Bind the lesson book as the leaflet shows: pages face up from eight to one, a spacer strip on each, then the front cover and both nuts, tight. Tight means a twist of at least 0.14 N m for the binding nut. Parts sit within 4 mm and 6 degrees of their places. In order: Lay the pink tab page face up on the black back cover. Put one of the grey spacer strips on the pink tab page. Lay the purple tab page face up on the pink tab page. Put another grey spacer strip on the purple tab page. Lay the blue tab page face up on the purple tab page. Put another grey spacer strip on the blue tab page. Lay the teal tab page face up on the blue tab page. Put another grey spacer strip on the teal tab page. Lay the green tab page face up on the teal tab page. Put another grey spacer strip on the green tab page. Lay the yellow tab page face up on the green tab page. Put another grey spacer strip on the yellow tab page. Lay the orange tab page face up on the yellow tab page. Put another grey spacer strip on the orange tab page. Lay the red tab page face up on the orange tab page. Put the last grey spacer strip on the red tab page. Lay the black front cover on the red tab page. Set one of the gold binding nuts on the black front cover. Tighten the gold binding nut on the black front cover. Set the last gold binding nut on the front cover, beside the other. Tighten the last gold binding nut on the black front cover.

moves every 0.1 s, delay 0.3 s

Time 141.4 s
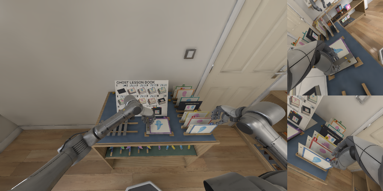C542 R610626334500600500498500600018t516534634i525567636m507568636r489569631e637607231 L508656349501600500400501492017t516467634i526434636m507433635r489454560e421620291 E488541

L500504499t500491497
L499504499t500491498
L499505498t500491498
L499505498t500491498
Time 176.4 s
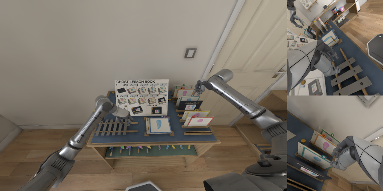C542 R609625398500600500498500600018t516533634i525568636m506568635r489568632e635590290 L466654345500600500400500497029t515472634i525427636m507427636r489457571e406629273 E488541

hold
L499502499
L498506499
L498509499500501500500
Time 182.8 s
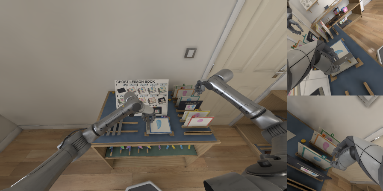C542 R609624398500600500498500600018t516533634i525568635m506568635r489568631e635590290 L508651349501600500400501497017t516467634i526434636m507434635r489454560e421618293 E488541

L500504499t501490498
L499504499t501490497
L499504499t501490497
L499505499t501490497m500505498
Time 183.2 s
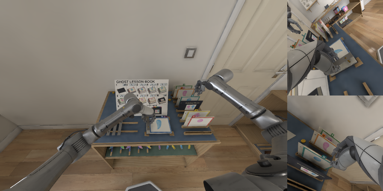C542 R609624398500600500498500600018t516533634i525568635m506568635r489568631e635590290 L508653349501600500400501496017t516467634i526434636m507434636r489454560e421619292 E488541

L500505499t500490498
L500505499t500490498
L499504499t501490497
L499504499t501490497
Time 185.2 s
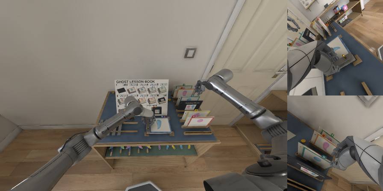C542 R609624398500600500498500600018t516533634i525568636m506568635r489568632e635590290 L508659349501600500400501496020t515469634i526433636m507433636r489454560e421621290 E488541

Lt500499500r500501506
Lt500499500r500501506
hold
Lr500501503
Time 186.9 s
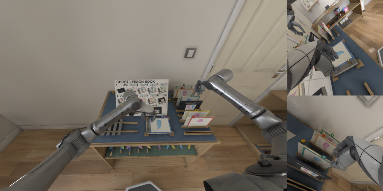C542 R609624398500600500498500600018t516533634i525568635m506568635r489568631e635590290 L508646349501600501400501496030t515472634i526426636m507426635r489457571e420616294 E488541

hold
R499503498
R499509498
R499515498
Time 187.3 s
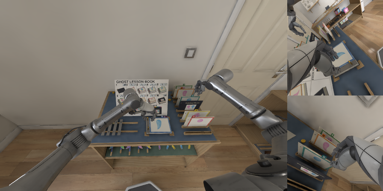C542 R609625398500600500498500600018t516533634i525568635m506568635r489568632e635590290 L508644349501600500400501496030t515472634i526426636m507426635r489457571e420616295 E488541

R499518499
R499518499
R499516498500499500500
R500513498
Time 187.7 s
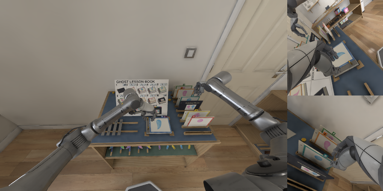C542 R609629398500600500498500600018t516533634i525568635m506568635r489568632e635592289 L508644349501600500400501496030t515472634i526426636m507426635r489457571e420616295 E488541

R500510499
R499507499
R499505499
hold
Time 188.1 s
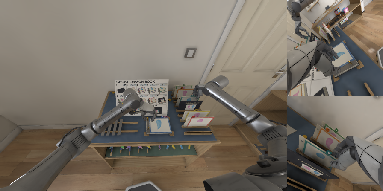C542 R609636398500600500497500600018t516533634i525568635m506568635r489568632e634595288 L508644349501600500400501496030t515472634i526426636m507426635r489457571e420616295 E488541

hold
hold
Rt500501500i500498500m500498500r500498500
Rt501504500i500495500m500495500r500495500
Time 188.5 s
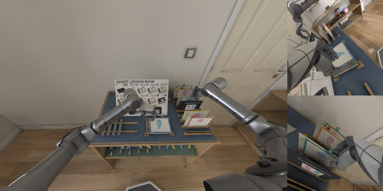C542 R609638398500600500497500600018t516533634i525568635m506568635r489568632e633597288 L508644349501600500400501496030t515472634i526426636m507426635r489457571e420616295 E488541

Ri500495500r500494500
Rt501504500i500494500m500495500r500494500
Rt501503500i500494500m500495500r500494500
Rt500503501i500494500m500495500r500494500
Rt501503501i500495500m500495500r500495500
Rt500501499i500498499m500500499r500496500
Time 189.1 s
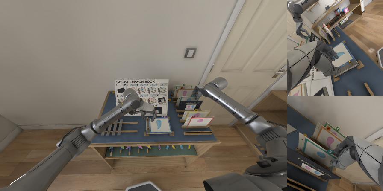C542 R609638398500600500497500600010t516537634i525563636m506563635r489563632e633597288 L508644349501600500400501496030t515472634i526426636m507426635r489457571e420616295 E488541

Rt501511495i499494497m500498498r500497499
Rt502521491i498490495m500496497r500496498
Rt503526489i497487494m500494497r500495498
Rt502524490
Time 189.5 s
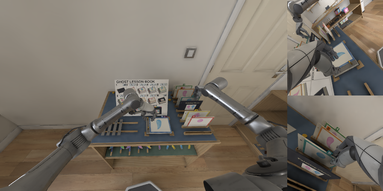C542 R609638398500600500497500600003t516538635i525557636m506558635r489556632e633597288 L508644349501600500400501496030t515472634i526426636m507426635r489457571e420616295 E488541

Rt502524490m499495498 L499499498
Rt502524490
Rt502524490
Rt502524491 Lt500502500i500499500m499498500
R499497499t502524491 L499498499501500500500t499503500i500497500m499497500
R499496499t502524491 L499498498503501501500
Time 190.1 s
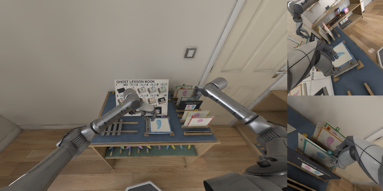C542 R609638398500600500497500600000t517540634i525556635m506557634r489556632e633597288 L508644349501600500400501496031t515473634i526426636m507426635r489457571e420616295 E488541

R499494499t502524490r500494497 L498497498504501502500m500499500
R499491498t502524490 L497497497505502502500
R499489498t502524490 L497496497506502502500
R499488498t502524490r501495498 L497496496507502503500
R499486499t502524490 L496495497508503503500
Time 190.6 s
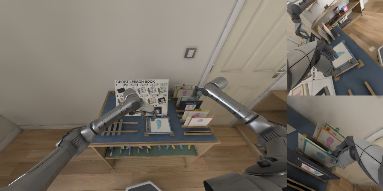C542 R609637398500600500496500600000t517540634i525556635m506557634r488556632e633596288 L507644349499600504400499497036t514475634i526423636m506423635r489457571e420616295 E488541

R500484499t502524490 L495495497510504504500
R499483499t502524490 L495495496511504505500
R499481498t501523490 L495494495512504505500
R499480499t501523490 L495494495513505506500
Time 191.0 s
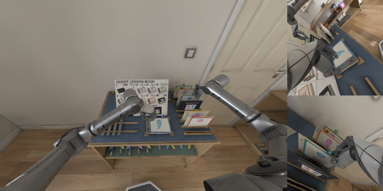C542 R608632398500600500497500600000t517541634i525556635m506557634r489556632e634594288 L506642348495599514400495501036t514475634i526423636m507423635r489457571e418615294 E488541

R500478499t501523490 L494494495514506506500
R499477499t501523490 L494493495515506507500
R499476499t501523490 L494493495515506508500
R499477499t501523490 L493493495515507508500
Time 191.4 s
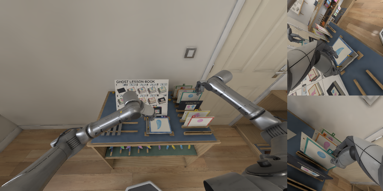C542 R608625398500600500497500600000t517541634i525557635m506556634r489555632e635591289 L504640348489594532401486506036t514475634i526423636m507423635r489457571e415615294 E488541

R500477499t501523490 L494494495515507508500
R499477498t501523490 L494494496515507508500
R499476498t501523490 L494495496514507508500
R499476499t501523490 L494495496514508508500
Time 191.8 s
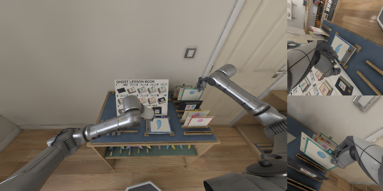C542 R608617398500600500497500600000t517541634i525557635m506556634r489555632e636587291 L501637347483584552404474511036t514475634i526423636m507423635r489457571e411613294 E488541

R499476499t501522490 L495495496514508509500
R498476499t501522490 L494495496514507509500
R499476498t501523490 L494495497513507509500
R498477497499500501500t501523491 L495495497513508509500
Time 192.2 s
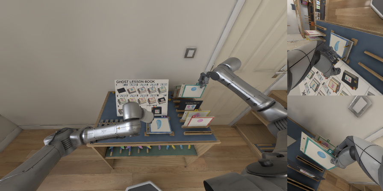C542 R609607398500600500497500600000t517541634i525557635m506556634r489555632e637582292 L499634347481569570409461514036t514475634i526423636m507423635r489457571e408612294 E488541

R496478496499500502500t500522491 L495495497513508509500
R493481495499500504500t500522491 L495496497513508509500
R490485492498500505500t500523491 L495496497513508510500
R489490491497500506500t500523491 L495496497513508510500
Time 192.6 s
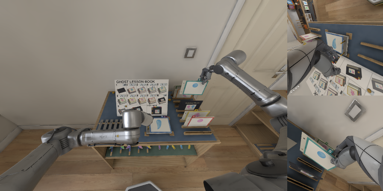C542 R608600398500600499497501600000t517541633i525557635m506556634r489554631e637578294 L497632347481554582416449515036t514475634i526423636m507423635r489457571e406609295 E488541

R489494491498500507500t500523491 L495496498513508510500
R488497491498501508500t500523490m500495497 L495496498513509510500
R488499491497500508500t500523490 L496496498512509510500
R488499492497500507500t500522490 L496496499512508510500
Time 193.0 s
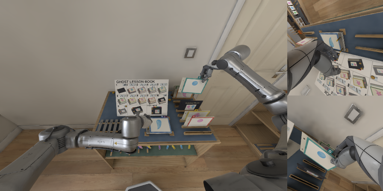C542 R604594395492600496497503600000t517541634i525557635m506556634r489554631e638575295 L496629347486533593427433513036t514475634i526423636m507423635r489457571e403607295 E488541

R488500492498500507500t500522491 L496496499512508510500
R488500492498500507500t500522491 L496497499512509510500
R488500492497500507500t500522491 L496496499512509510500
R487501492497500507500t500522491 L496496500512508511500
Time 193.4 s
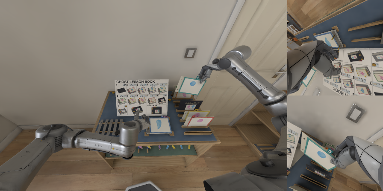C542 R600593392483598493497506600000t517541633i525557635m506556634r489554631e638577294 L495627347493517598437423509036t514475634i526423636m507423635r489457571e401604296 E488541

R487501492498500508500t500522491 L497496500511508511500
R488501492498501508500t500522491 L498497500511509511500
R488502492497500507500t500522491 L498496501511509511500
R487502492497500507500t500522491 L497496501512508511500
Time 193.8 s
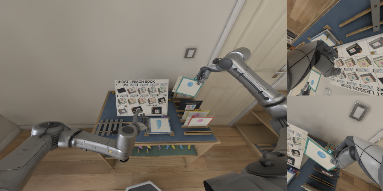C542 R594594389472595489496510599000t517541633i525557635m506556634r489554631e638579293 L494625347505498600452412501036t514475634i526423636m507423635r489457571e398601297 E488541

R486502493498500507500t500522491 L497496501512508511500
R487502493498500507500t500522491 L497496501511509511500
R487502492498500508500t499522491 L498496501511509511500
R487502492497500508500t499522491 L498497502511508512500
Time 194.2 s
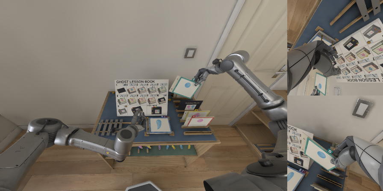C542 R588595386462591486495513599000t517541633i525557635m506556634r489554631e637582292 L494623348519484597466406491036t514475634i526423636m507423635r489457571e396596298 E488541

R487502493497500507500t499522491 L499496502511508512500
R487503493497500507500t499522491 L499496502510509512500
R487503493498500507500t499522491 L499496502510509512500
R487503492498500508500t499522491 L500496502510509512500
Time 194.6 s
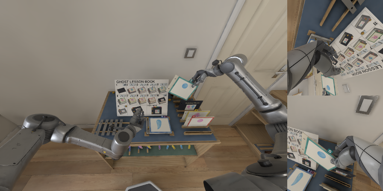C542 R583597384453586483494516599000t517541633i525557635m506556634r489554631e636586291 L494622348534474590480404480036t514475634i526423636m507423635r489457571e394592300 E488541

R487502492498500508500t499522491 L500495503511509511500
R486503493498501507500t499522491 L500495503511508511500
R486503493497501507500t499522491 L500496503510508512500
R486503493497500507500t499522491 L500496503510509512500
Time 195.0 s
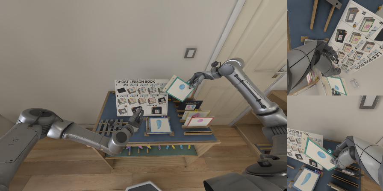C542 R578598381444581481492518598000t517541633i525557635m506556634r489554631e635590290 L495620349550469581493406468036t514475634i526423636m507423635r489457571e392585301 E488541

R487503493498500507500t499522491e493514500 L501495503510509512500
R487503493498500507500t499522491 L501495503510508512500
R487502492498500508500t499522491 L501495504510508513500
R486502492497500508500t499522491 L501495504510509513500e502478507
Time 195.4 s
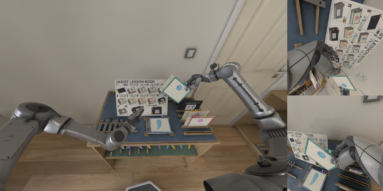C542 R572600378436574478491521597000t517541633i525557635m506556634r489554631e634594289 L496618350564467569504411454036t514475634i526423636m507423635r489457571e391579303 E488541

R486503493497500507500t499522491 L501495503510509512500
R486503493498500507500t499522491 L501495503510509512500
R487503493498500507500t499522491 L502495504510509512500
R487502492498500507500t499522491 L503495504510509513500
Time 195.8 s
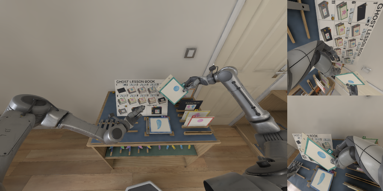C542 R566601376429566476489524597000t517541633i525557635m506556634r489554631e632599287 L498617352577471556513420441036t514475634i526423636m507423635r489457571e392571306 E488541

R487503492498500508500t499522491 L503495504510508513500
R487503492498500508500t498522491 L503494503510508512500e507477507
R486503493497500507500t498522491 L503494504509509512500
R486503493497500507500t498522491 L503494504509509513500
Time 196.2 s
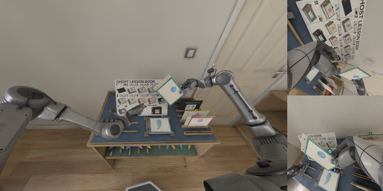C542 R561602373423558474486525596000t517541633i525557635m506556634r489554631e630604286 L500615353588479542518432429036t514475634i526423636m507423635r489457571e393563308 E488541

R486503493498500507500t498522491 L503494504509509513500
R487503493498500507500t498522491 L503495503509508512500
R489502493498500506500t498522491 L504495503508507510500
R490502494498500506500t498522491 L505495502507506509500
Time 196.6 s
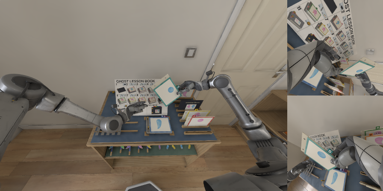C542 R555602371417548472484527595000t517541633i525557635m506556634r489554631e628608284 L501613354595490529519446418036t514475634i526423636m507423635r489457571e395553310 E488541

R491501495499501505500t498522491i498487495m500496498 L506496502506506508500
R492501496499500504500t498522491 L509498502505505506500
R493501496499500503500t498522491 L513498502503503504500
R495501497499500502500t498522491 L513499501
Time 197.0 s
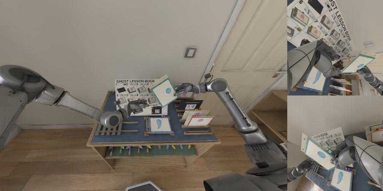C542 R551603369414541471482528594000t517541633i525557635m506556634r489554631e625613282 L503612355598500520518457412036t514475634i526423636m507423635r489457571e398546312 E488541

R496500497t498522491 L511499500501500501500
R498499498500500501500t498522491 L506499500
Rt498522491 L502499499500500500500
Rt498522491
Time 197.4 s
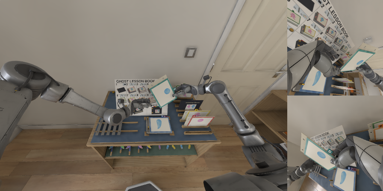C542 R548604368412537470481529594000t517541633i526557636m506556634r489554631e624615281 L509612356599506515516462409036t514475634i526423636m507423635r489457571e403544314 E488541

Rt498522491
Rt498522491r500496498 L500499498t500499500i500501500m500501500
Rt498522491 L503500499
Rt498522491 L507500499500499500500t500498500i500502500
Rt498522491 L513500500t500497500i499503500m500501500
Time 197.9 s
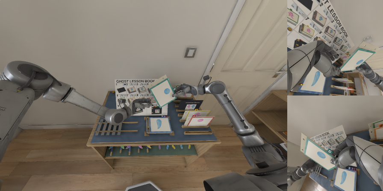C542 R548604367412536470480529594000t517541633i526557636m506556634r489554631e623615281 L510612357599506515516462409036t514475634i526423636m507423635r489457571e404544314 E488541

Rt498522491i496487494 L517500500500498501500t500493499i499505499m500503499r500499498
Rt498522491 L519501500t500499500i500501500m500502500r500500501
Rt498522491 L518501500t500497500i500502500r501500500
Rt498522491i498486494 L516500501t500501500i501500500r500500501
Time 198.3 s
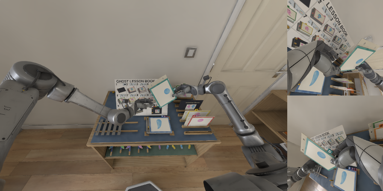C542 R548604367412536470480529594000t517541633i526557636m506556634r489554631e624615281 L514613357599506516517462409031t515473634i525426636m506424635r489457571e407545315 E488541

Rt498522491r500498499 L514500501t500499500i500501500
Rt498522491 L512500501t500495499i500503499m500503499r500500499
Rt498522491 L510500500t500499500i500502500m500502500r500500501
Rt498522491 L507499500t500499500i500501500m500501500r500501500
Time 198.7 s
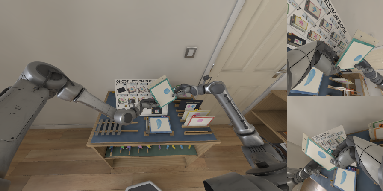C542 R548604367412536470480529594000t517541633i524557636m506556634r489553631e623615281 L521613358598507517519462409027t515470634i526428635m506426635r490457571e414546318 E488541

Rt498522491 L504499500t500496499i500502500m500502500r500500498
Rt498522491 L502499499t500501500i500499500m500501500r500499500
Rt498522491 Lt500499500i500501500r500499500
Rt498522491 Lt499503501i500499500r500500501
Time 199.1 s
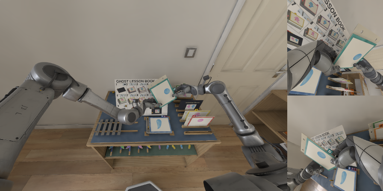C542 R548604367412536470480529594000t517541633i526557635m506556634r489554631e623615281 L525614359598507517519462409023t516468634i526430635m506428635r489457571e417547319 E488541

Rt498522491
Rt498522491 Lt500501500i500501500
Rt498522491 Lt501496500i500504500m500504500
Rt498522491
Rt498522491 Li500504500m500504500
Rt498522491 Lt500497500i500504500m500504500
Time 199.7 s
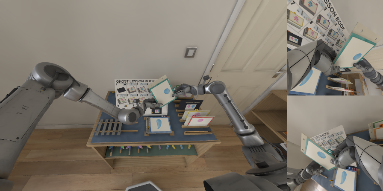C542 R548604367412536470480529594000t517541633i526557635m506556634r489554631e623615281 L526614359598507517519462409022t515468634i526431635m506429635r489456571e418547319 E488541

Rt498522491 Lt500497500i500504500m500504500
Rt498522491 Lt500497500i500504500m500504500
Rt498522491 Lt501497500i500504500m500504500
Rt498522491 Lt501497500i500505500m500504500
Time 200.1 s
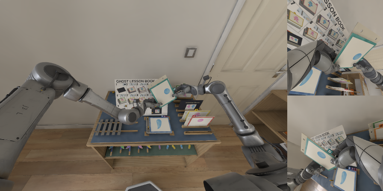C542 R548604367412536470480529594000t517541633i526557635m506556634r489554631e623615281 L526614359598507517519462409012t516463634i526436635m506435635r489456571e418547319 E488541

Rt498522491 Lt501497500i500505500m500504500
Rt498522491 Lt500499500i499500500m500504500
Rt498522491 Lt500501500m500504500
Rt498522491 Lt500496499i499504499m500501499
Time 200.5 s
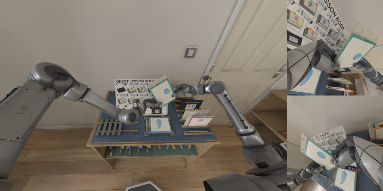C542 R548604367412536470480529594000t517541633i526557635m506556634r489554631e623615281 L526614359598507517519462409004t517460634i526441636m506440635r489456571e418547319 E488541

Rt498522491 Lt501488496i499508498m500503498r500500498
Rt498522491 Lt502481493i499510496m500506496r500500497
Rt498522491 Lt502481493r500500497
Rt498522491 Lt502482493i498510496m499507496r500500497
Rt498522491 Lt502482494r500500497
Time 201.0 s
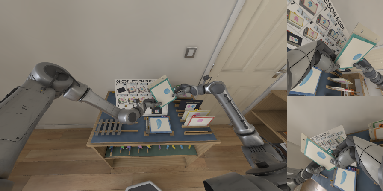C542 R548604367412536470480529594000t517541633i526557635m506556634r489554631e623615281 L526614359598507517519462409001t517460634i525443636m507442635r489456570e418547319 E488541

Rt498522491 Lt502482494r500500497
Rt498522491 Lt502482494r500499497
Rt498521491 Lt502482493r500499497
Rt498516494i497489496m500497499 Lt502483493m500507497r500499497
